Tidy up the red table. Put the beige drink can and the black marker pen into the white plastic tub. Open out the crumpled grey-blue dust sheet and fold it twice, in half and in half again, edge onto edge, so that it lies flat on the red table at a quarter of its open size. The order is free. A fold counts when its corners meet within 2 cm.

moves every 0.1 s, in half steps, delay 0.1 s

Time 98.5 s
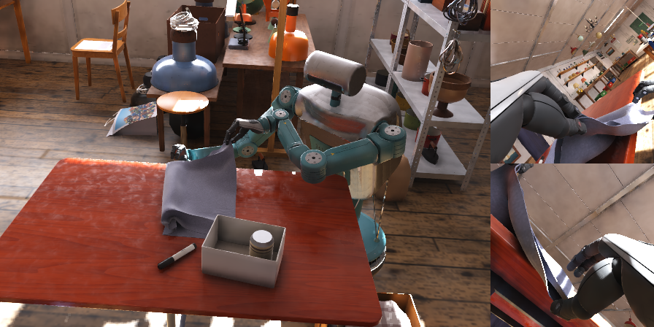C531 R439737639487507401499400493052t515514625i521580626m504580626e510747702 L491707634435570469563572530000t514463626i520449626m504448626e567704590

hold
hold
hold
hold
hold
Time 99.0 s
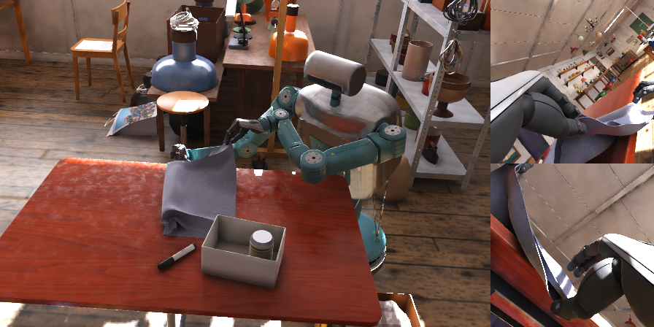C531 R439737639487507401499400493052t515514625i521580626m504580626e510747702 L491707634435570469563572530000t514463626i520449626m504448626e567704590

hold
hold
hold
hold
hold
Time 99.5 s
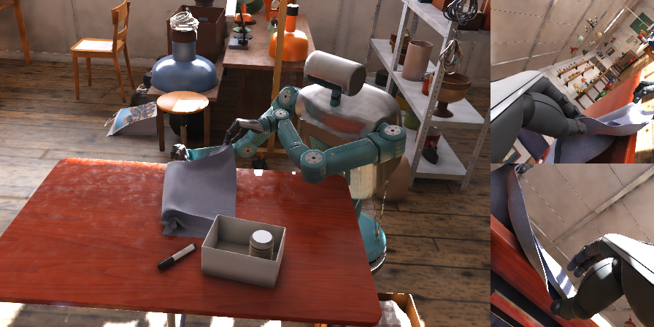C531 R439737639487507401499400493052t515514625i521580626m504580626e510747702 L491707634435570469563572530000t514463626i520449626m504448626e567704590

hold
R502502498t500496500i500504500m500504500
R501504496t500491500i500509500m500509500
R501506494t500490500i500509500m500510500
R501506494
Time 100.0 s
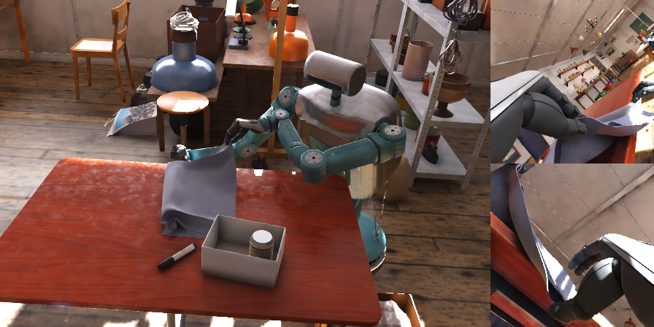C531 R440738638487507401499400493063t515508625i521586626m504586626e510747702 L491707634435570469563572530000t514463626i520449626m504448626e567704590

R501504496
R500502498
R500502498
hold
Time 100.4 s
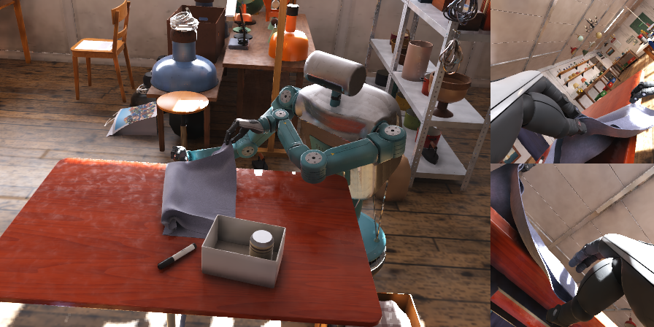C531 R440739638487507401499400493072t515503625i521590626m504591626e510747701 L491707634435570469563572530000t514463626i520449626m504448626e567704590

hold
hold
hold
hold
R500500498i500501500
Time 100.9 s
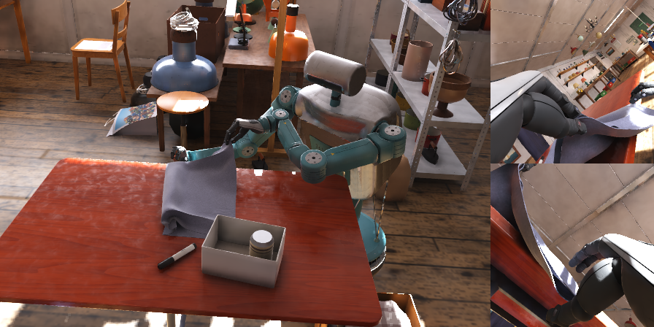C531 R440739637487507401499400493072t515503625i521590626m504591626e510747701 L491707634435570469563572530000t514463626i520449626m504448626e567704590

R500500490t500504500i500496500m500495500
R499500482i500496500
R499496482t500504500m500495500
R498494490t500504500i500496500m500495500
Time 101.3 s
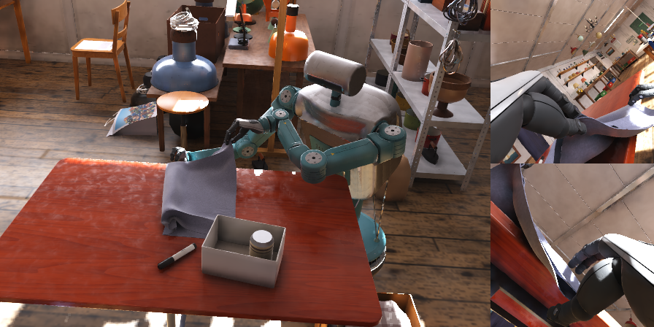C531 R439739635487507401499400493066t515506625i521587626m504586626e509747700 L491707634435570469563572530000t514463626i520449626m504448626e567704590

R498492498i500496500m500495500
R499488506t500504500i500496500m500495500
R500486512t500504500i500496500m500495500
R501486516t500504500i500495500m500495500
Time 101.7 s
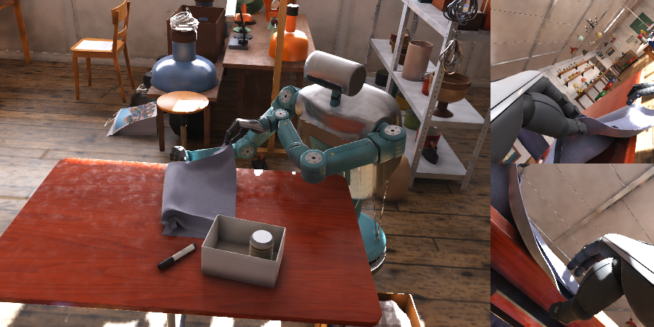C531 R439737635487507401499400493056t515510625i521582626m504581626e509747699 L491707634435570469563572530000t514463626i520449626m504448626e567704590

R500484514t500504500i500495500m500494500e501500520
R500484514502500500500t500504500i500495500m500494500
R500486512506500499500t500504500i500494500m500494500
R500486510t500504500i500494500m500494500
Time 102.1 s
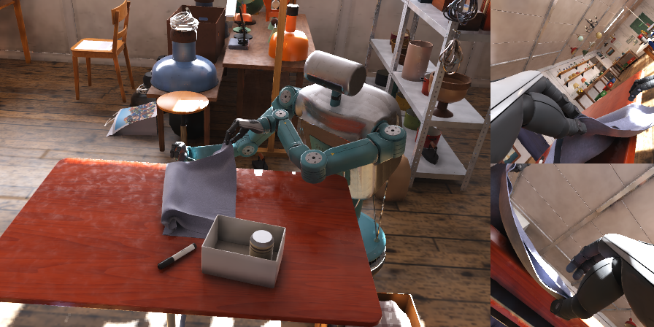C531 R439734638487509401499400491045t515515625i521576626m504573626e510747703 L491707634435570469563572530000t514463626i520449626m504448626e567704590

R500486510504500499500t500504500i500494500m500494500
R499486508504500499500t500505500i500494500m500494500
R501488506506500499500t500505500i500494500m500494500
R501492504t500505500i500494500m500494500
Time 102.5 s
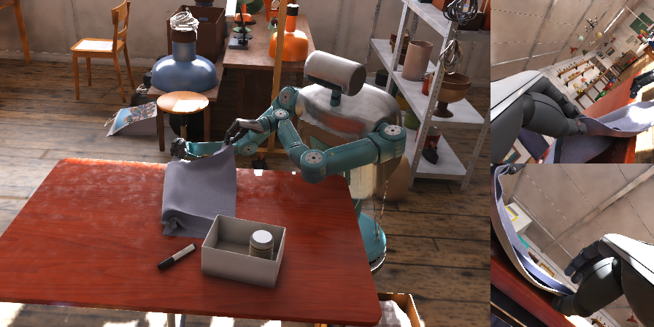C531 R439731640487512402498401488032t515520625i521568626m504566626e510747706 L491707634435570469563572530000t514463626i520449626m504448626e567704590

R501494504504500499500t500506500i500494500m500494500
R499498504504500499500t500506500i500494500m500494500
R500502502506500499500t500506500i500493500m500494500
R500506500t500506500i500493500m500494500
